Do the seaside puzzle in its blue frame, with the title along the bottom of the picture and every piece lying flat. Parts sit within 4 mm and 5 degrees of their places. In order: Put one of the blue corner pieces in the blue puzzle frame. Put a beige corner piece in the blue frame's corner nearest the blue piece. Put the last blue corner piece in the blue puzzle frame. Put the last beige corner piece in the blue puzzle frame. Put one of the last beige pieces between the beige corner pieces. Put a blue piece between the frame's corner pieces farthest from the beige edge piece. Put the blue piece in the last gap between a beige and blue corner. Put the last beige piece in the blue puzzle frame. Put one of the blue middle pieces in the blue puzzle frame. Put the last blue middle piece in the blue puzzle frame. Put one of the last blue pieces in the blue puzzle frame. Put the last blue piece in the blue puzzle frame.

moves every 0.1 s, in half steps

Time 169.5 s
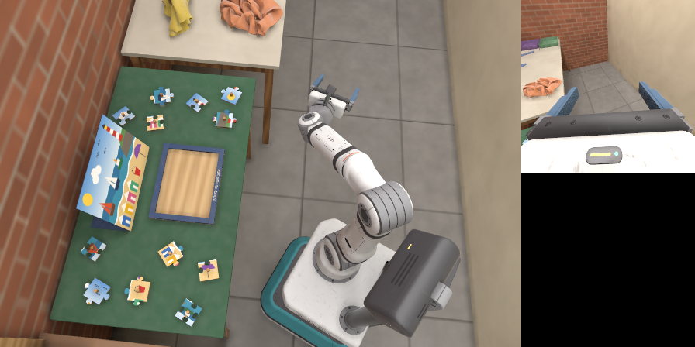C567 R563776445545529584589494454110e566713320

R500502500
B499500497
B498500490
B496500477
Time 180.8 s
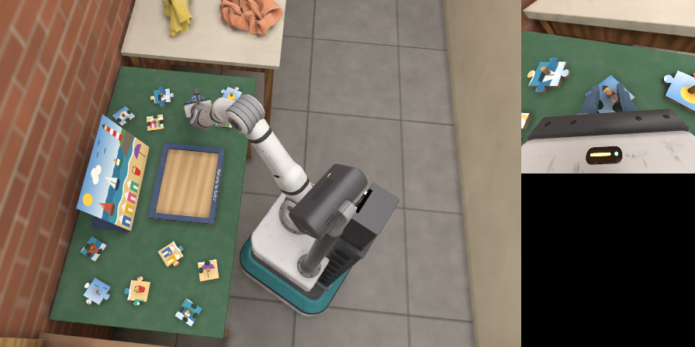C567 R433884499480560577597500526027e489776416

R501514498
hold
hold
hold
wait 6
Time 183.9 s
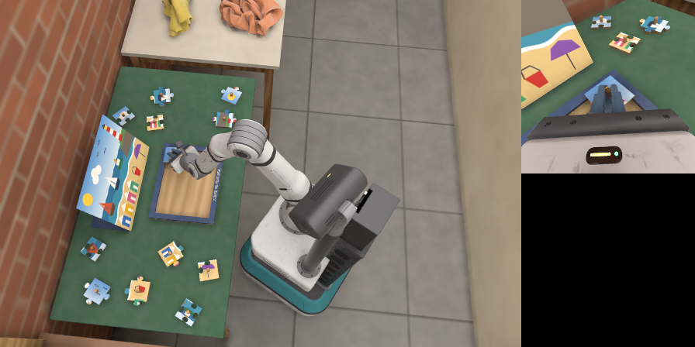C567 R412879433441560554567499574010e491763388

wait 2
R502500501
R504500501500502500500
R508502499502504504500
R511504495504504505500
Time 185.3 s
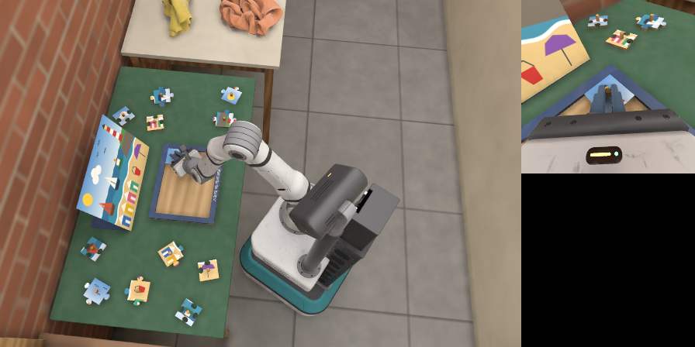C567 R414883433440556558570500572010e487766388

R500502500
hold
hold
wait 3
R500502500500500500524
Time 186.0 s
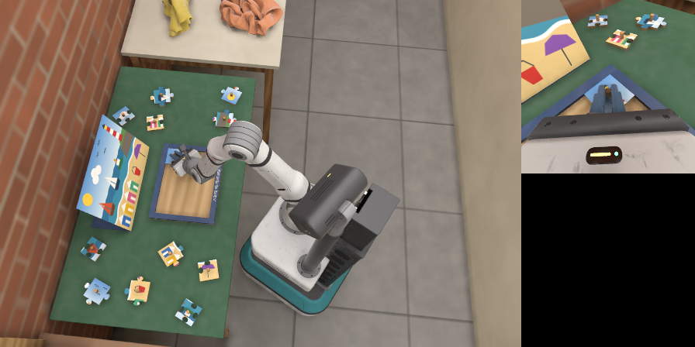C567 R414883433441557557569500572010e487766388

hold
R500502500498500499500
hold
hold
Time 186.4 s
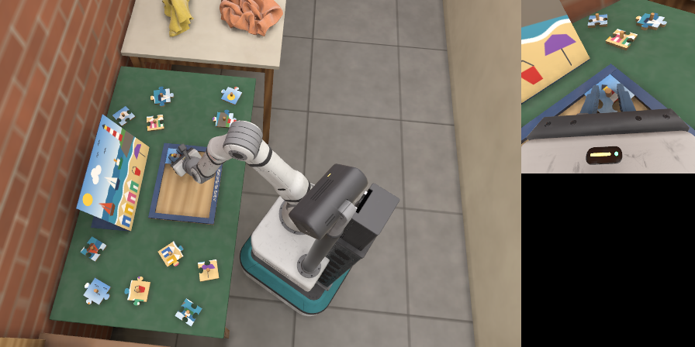C567 R414883433441557557569500572034e488765388

hold
hold
hold
R500480500
R502456494
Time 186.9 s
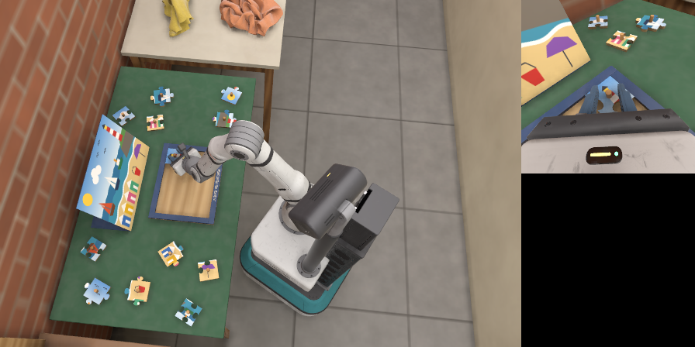C567 R414880433441557557570500572034e489765387

R505442465500498500500
R507446431500496500500
R509462406498496499500
R516478397498494499500
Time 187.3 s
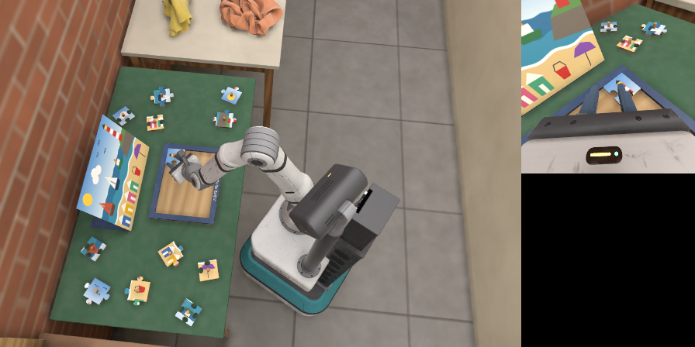C567 R416870417440558555568500574034e500758379

R519490393498494499500
R521494393500494497500
R524498392500494497500
R526500394498494499500
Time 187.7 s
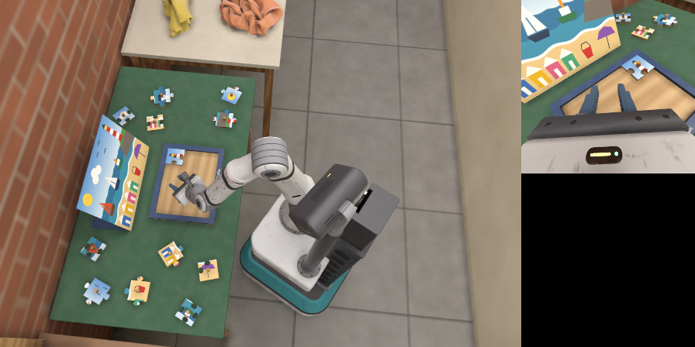C567 R421868394438559552564500577034e506755370

R530502394497494498500
R532502395497494498500
R535502395498494499500
R536504396498494499500
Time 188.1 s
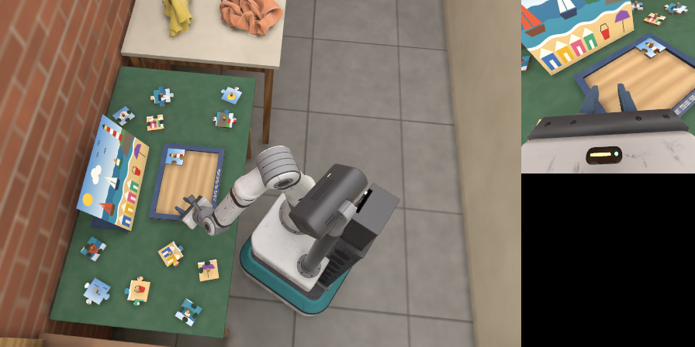C567 R429868372437560549561500579034e511754362

R539504398500494497500
R541504399500494497500
R544504399498496499500
R546504400497496498500
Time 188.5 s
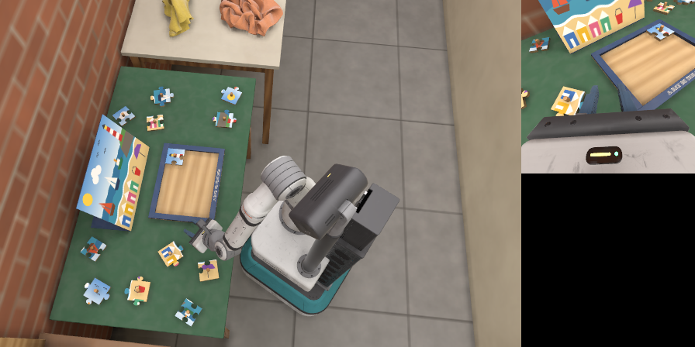C567 R438868351436561546558499581034e515754354

R547506401497494498500
R549508402498494499500
R552510402500494497500
R553514403500496497500
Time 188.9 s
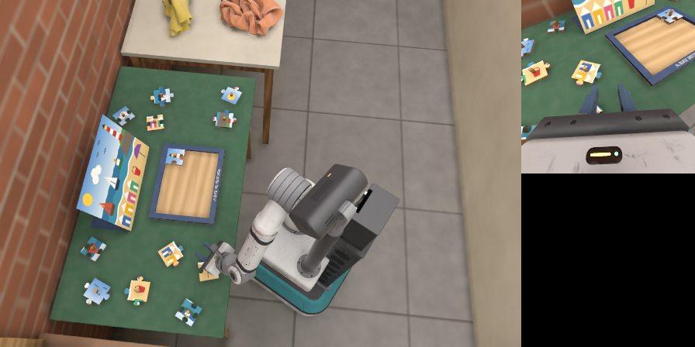C567 R450870330435562543555499584034e519755346

R554522409498496499500
R551530413498496499500
R535536439498496499500
R517536468
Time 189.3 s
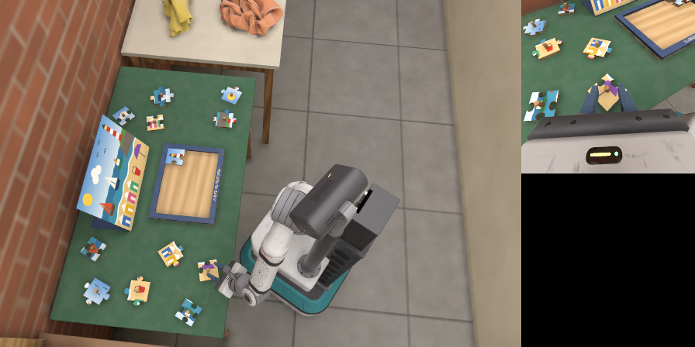C567 R459876315434563541552499585034e520758334

R504524491
R500510497
hold
R500502500
R497504500
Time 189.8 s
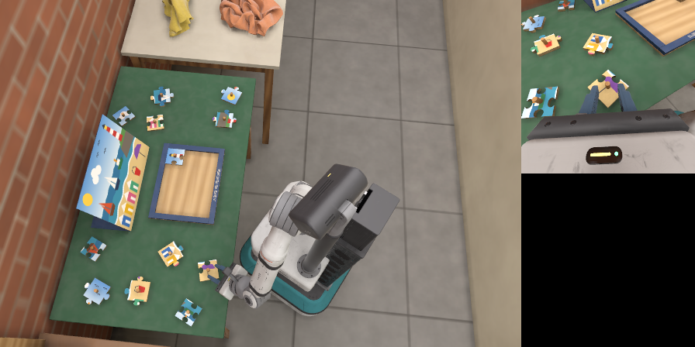C567 R459877314434563541552500585034e519760331

R485516507
R471530514
R470532515
R478526514500500500466
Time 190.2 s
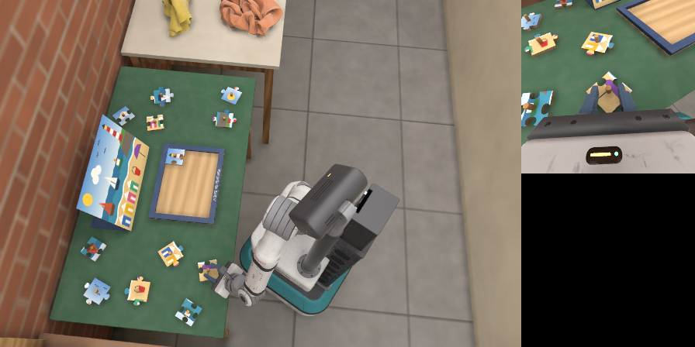C567 R455882317434563541553499585034e515762329

R490520508
R495514504
hold
hold
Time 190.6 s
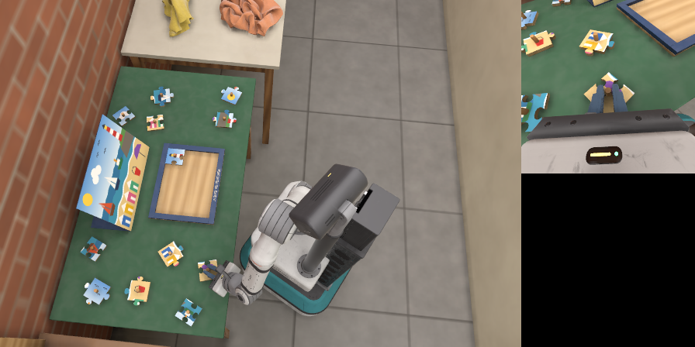C567 R453885318434563541552499585011e513764327

hold
hold
hold
hold
R500478500
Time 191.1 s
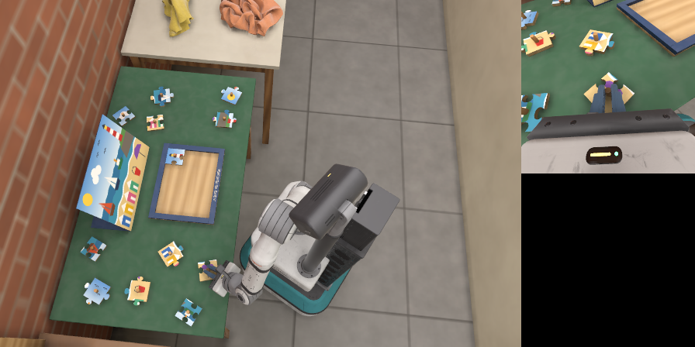C567 R453884318434563541552499585010e513763327

R497454505500498500500
R482440529498490499500
R465442556498482496500
R455454578496476492500
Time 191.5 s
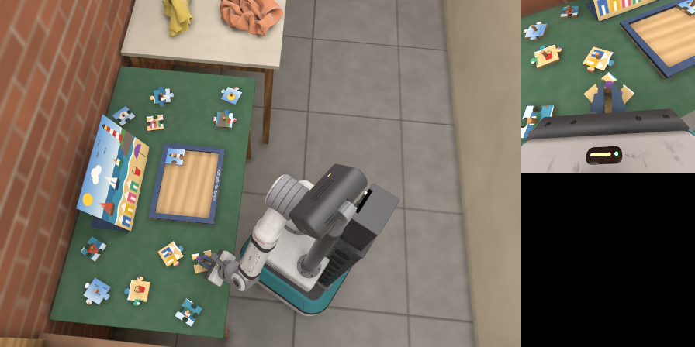C567 R448872326432565534544500590010e518756342

R454472587495472489500
R459484591494470484500
R465492592494468481500
R468494595495468479500
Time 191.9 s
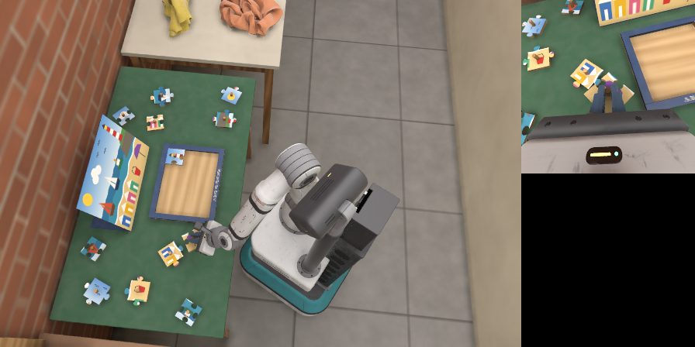C567 R439869345435575515522500597010e525751362

R473498591497470481500
R480498577499474487500
R488500562501480491500
R492502553500484493500
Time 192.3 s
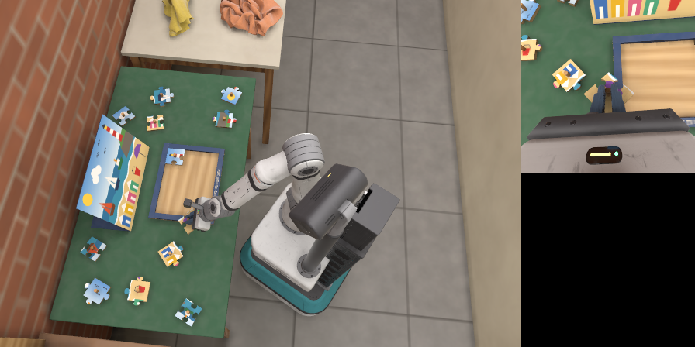C567 R435868360441581503505500600010e529750369

R491504558500482493500
R492502577501474498500
R494502596500468503500e491502523
R503502604499466509500
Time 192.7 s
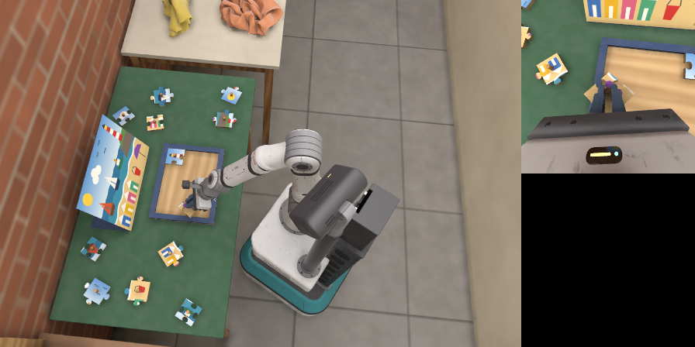C567 R434868377442581491485501599010e529751373

R505500608498464513500
R513504604499466516500
R518504596497468518500
R523506597495468518500
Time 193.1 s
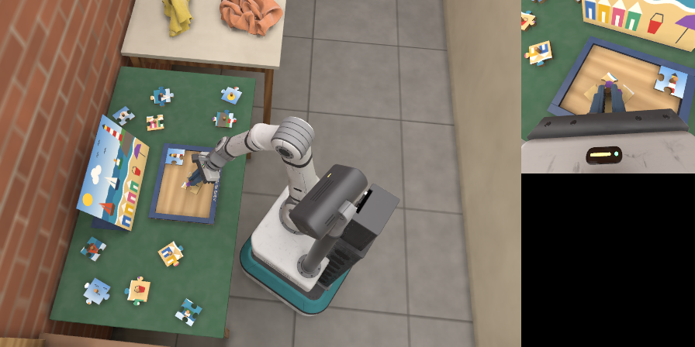C567 R436868399437573473461500592010e522751382

R530508597491466516500
R537510594491466513500
R542514593493468510500
R545526590495470507500
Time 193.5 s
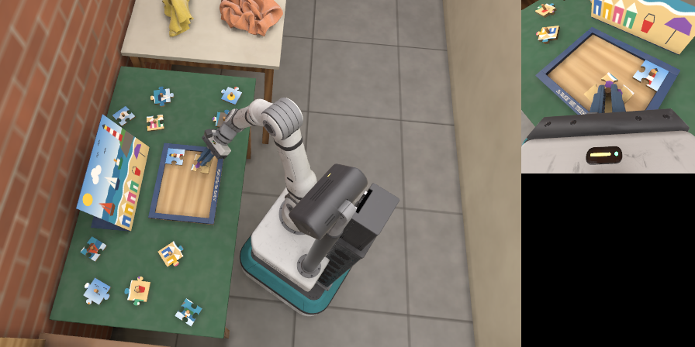C567 R444870419439564454440500580010e516757401

R543538579498474503500
R527544546499484502500
R508542513
R498526499
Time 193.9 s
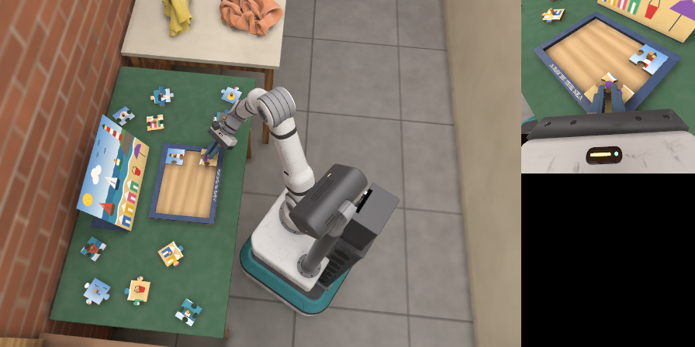C567 R449878427443563447432500573010e512764415

hold
R500502500
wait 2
R500504500
R500508497499500502500
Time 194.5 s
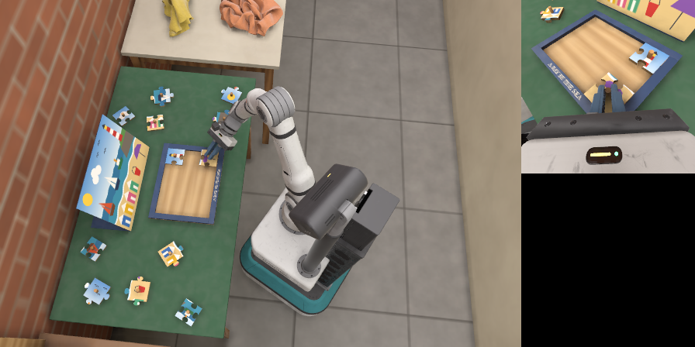C567 R449879427443563447432500573010e511764416

R500512497
R500514500
R500514500
R500512500
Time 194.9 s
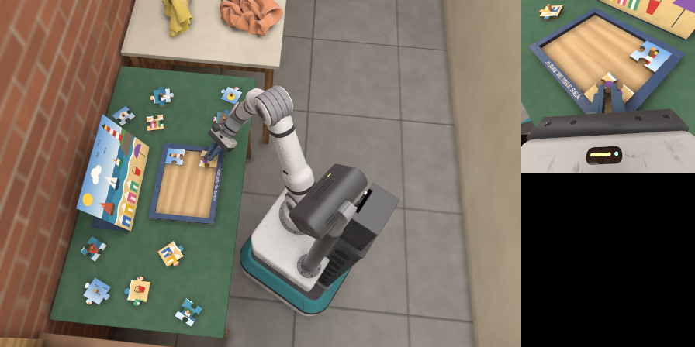C567 R449881427443562447432500573010e510766418

R500512500
R500512500
hold
R500502500
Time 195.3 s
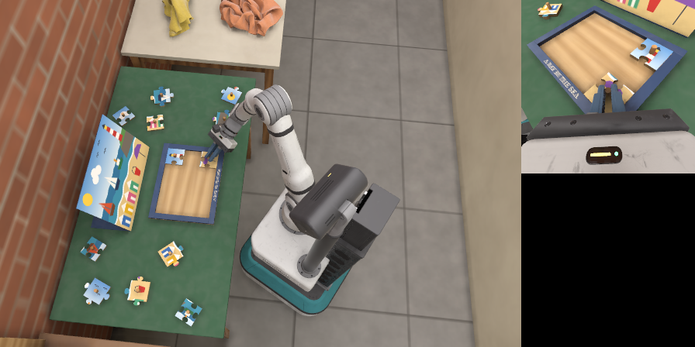C567 R449883427443562447432500573010e509766419

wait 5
R500502500500500500524
hold
hold
hold
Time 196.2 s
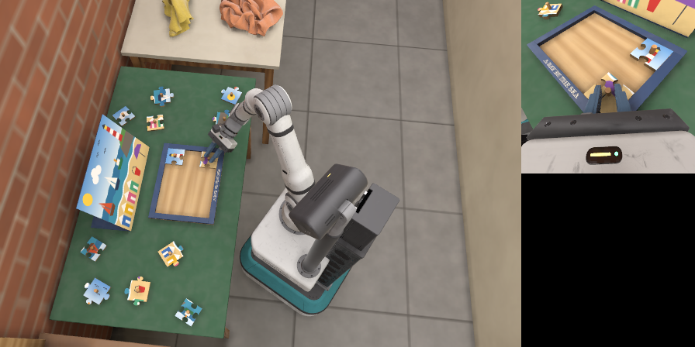C567 R449883427443562447432500573027e509766419

hold
hold
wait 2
R501478498
R504454505
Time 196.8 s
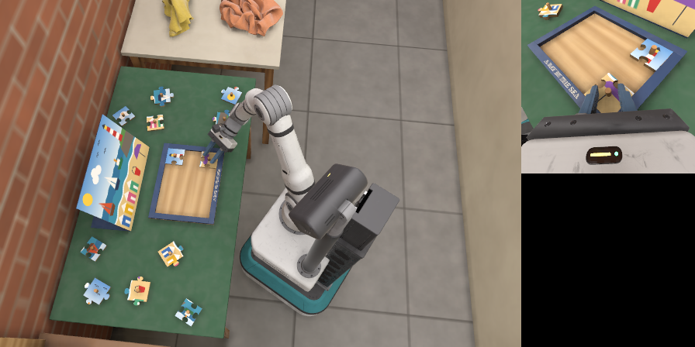C567 R449881427443562447432500573034e510765418

R514440532500508500500
R523442565500518500500
R532458591500524500500
R537478601499526502500
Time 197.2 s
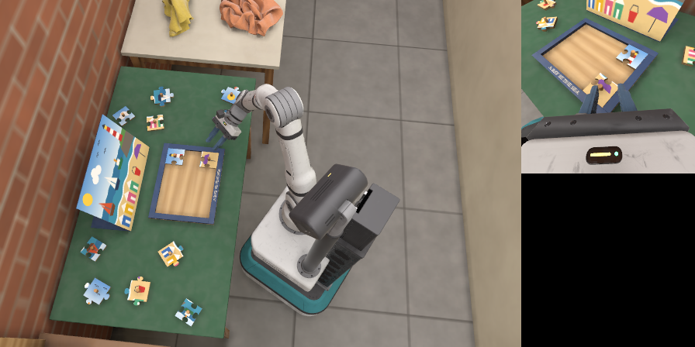C567 R453869439437562454441500580034e518761414

R539492608499528502500
R539496608500530500500
R539500608500530500500
R541502609499530502500
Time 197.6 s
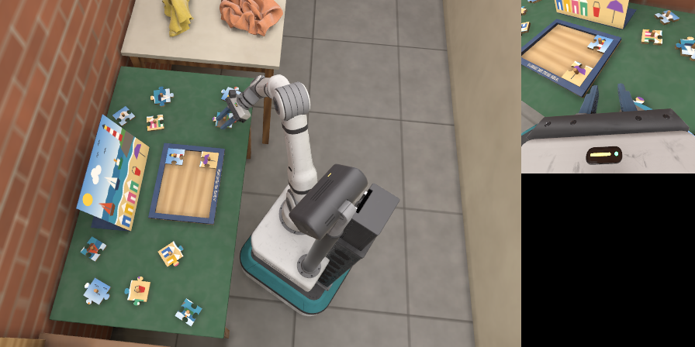C567 R461868462428562467459500591034e524764421

R541504609499530502500
R541504609502530501500
R538506610502528501500
R538510610500528500500
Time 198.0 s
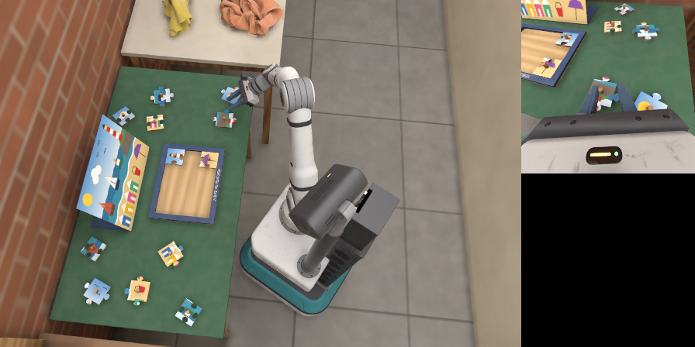C567 R470868486422561483479500598034e529768430

R539522608500530500500
R537532597502528501500
R525540566502518501500
R510540531500510500500
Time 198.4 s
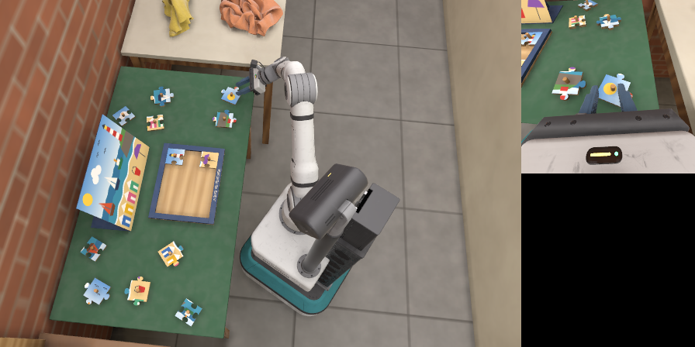C567 R477874505420560497497501600034e532775439

R501526508
R500510500
hold
hold
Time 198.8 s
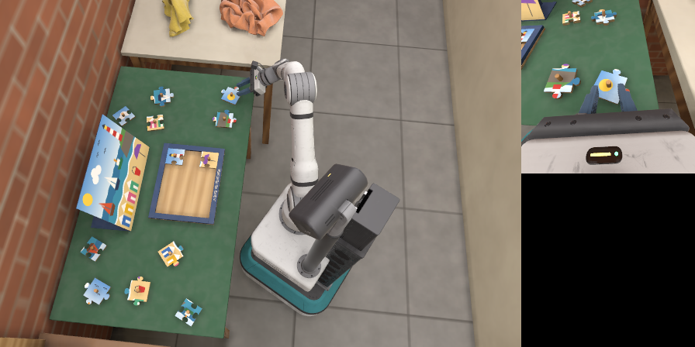C567 R477877507420560499499501600034e532777441

R480518501
R461532500
R458536500
R468526500502500501466
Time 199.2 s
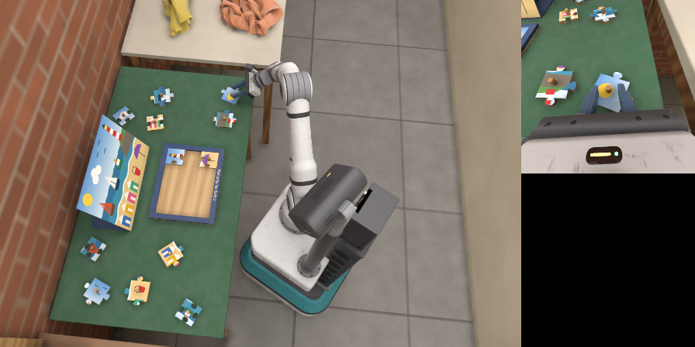C567 R471882507420561498498501600034e529780443

R483518500
R492512501500500500500
R498506499
hold
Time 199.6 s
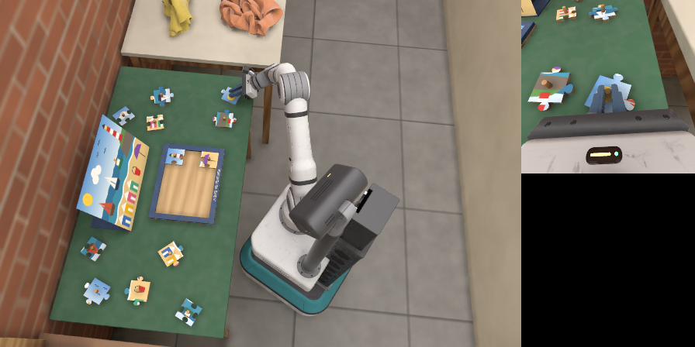C567 R469884507420560498498500600011e527781444

hold
hold
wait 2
R500482500
R498458496500502500500
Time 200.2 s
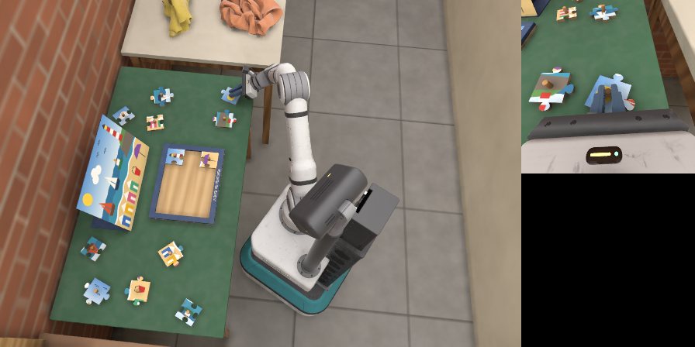C567 R469883506420560498499501600010e527781444

R487440474501508498500
R475440446500514497500
R464454426499520494500
R459472415499524492500
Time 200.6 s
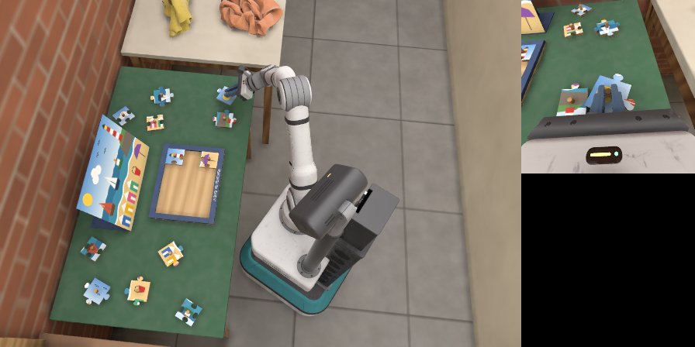C567 R464871497422562506508500600010e526769430

R457484411498524489500
R457488409498524486500
R455494410496524485500
R457496409494526484500
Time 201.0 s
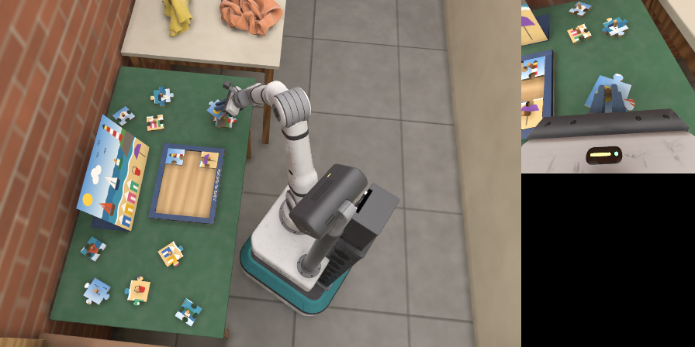C567 R455869477431570519527500596010e522758410

R458498410494526484500
R457498409494524484500
R457502409494524488500
R455502410494526491500
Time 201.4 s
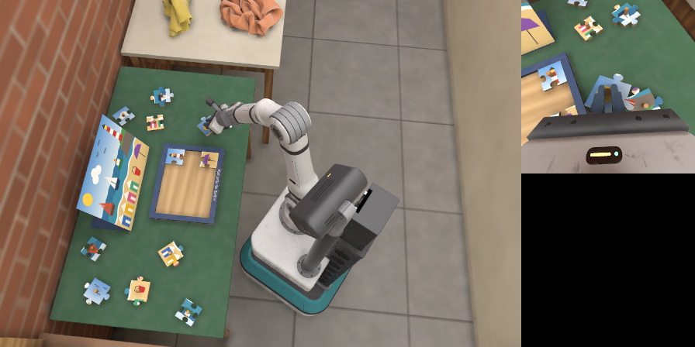C567 R446868458444578528544500590010e520754395

R455500410495526494500
R457502409498524496500
R461502416500522500500
R464502426502520504500
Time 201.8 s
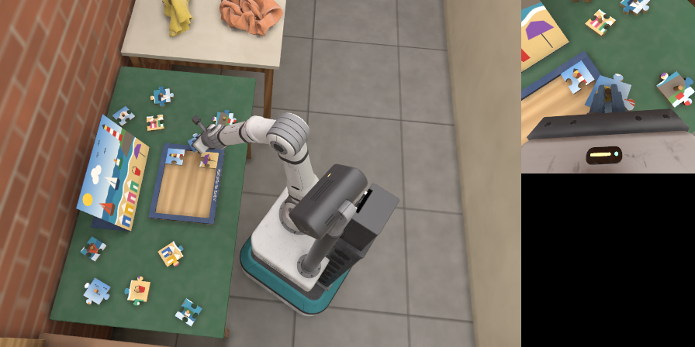C567 R437868439453580536560499580010e519752385

R464502429503520507500
R459502420506524509500
R454502409508526510500
R452504405512526511500
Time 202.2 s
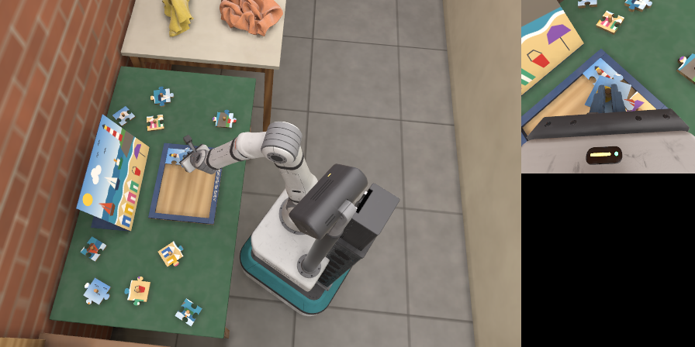C567 R429868422456576548573500568010e513753379

R452504405512526511500
R453506406512526511500
R453506406513526509500
R454510405514526508500
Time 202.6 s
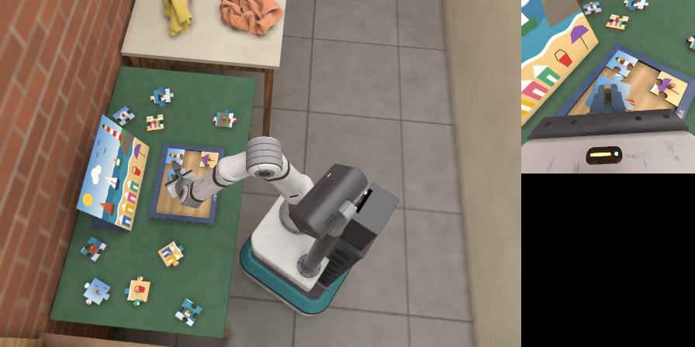C567 R419869402461567563585500552010e500757369

R456516406511526505500
R458528410508526503500
R463536423503522502500
R478544455502512501500
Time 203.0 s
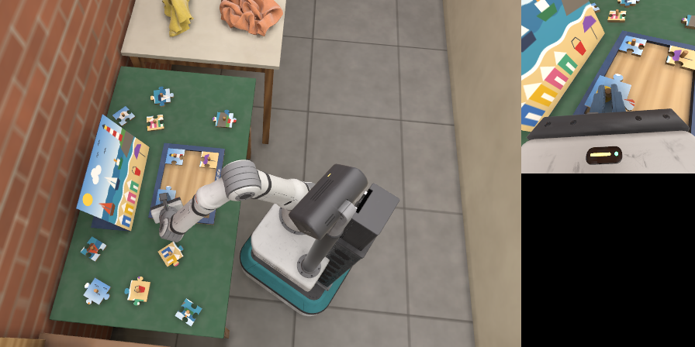C567 R410874382472562574593499536010e485767356

R492540487
R499524502
hold
hold
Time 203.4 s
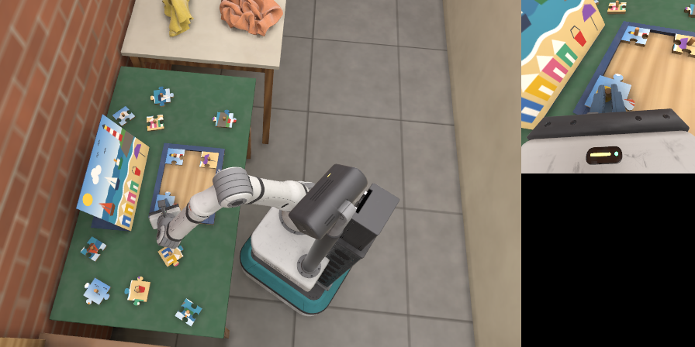C567 R409879381473561574594500534010e481771354

hold
R500502500
R502506501
R500510503
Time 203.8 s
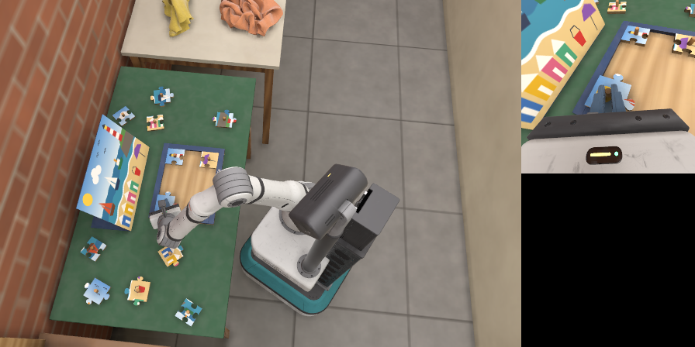C567 R409880381473561574594500534010e481771354

R500512503
R500514500
R500514500
R500514500
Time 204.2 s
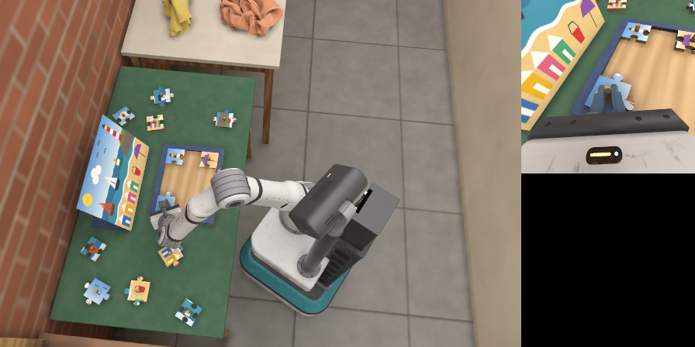C567 R409882381473561574594499534010e479772354

R500512500
R500510500
R500506500
hold
hold
